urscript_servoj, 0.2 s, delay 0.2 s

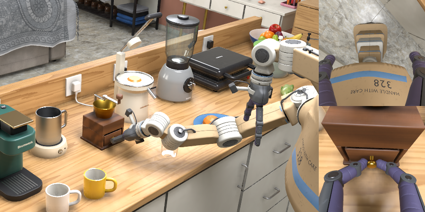R joints 57 10 -37 52 44 -70 114, 663 -409 34, 57 -57 -60, -71 -71 0, 12, tips 0 -15 146, 0 14 146. L joints 167 -16 -125 76 -22 83 -56, 282 -30 309, 0 0 -100, 0 -100 0, 126, tips 0 75 146, 0 -74 147. Torso joints 486. Camera 702 1307 1009, -10 -90 -43, -99 6 10
servoj([0.9862, 0.1723, -0.6532, 0.9112, 0.7693, -1.2267, 1.9934]) # right
rq_move(231) # right
set_thumb([0.000, -0.015, 0.146]) # right
set_index([0.000, 0.014, 0.146]) # right
servoj([2.9175, -0.2808, -2.1835, 1.3215, -0.3878, 1.4408, -0.9708]) # left
rq_move(0) # left
set_thumb([0.000, 0.075, 0.146]) # left
set_index([0.000, -0.074, 0.147]) # left
set_torso([0.486])

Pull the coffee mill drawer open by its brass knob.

servoj([0.9609, 0.1948, -0.7446, 1.0121, 0.8876, -1.3131, 1.9522]) # right
rq_move(255) # right
set_thumb([0.000, 0.000, 0.140]) # right
set_index([0.000, -0.004, 0.138]) # right
servoj([2.9183, -0.2800, -2.1825, 1.3231, -0.3882, 1.4401, -0.9704]) # left
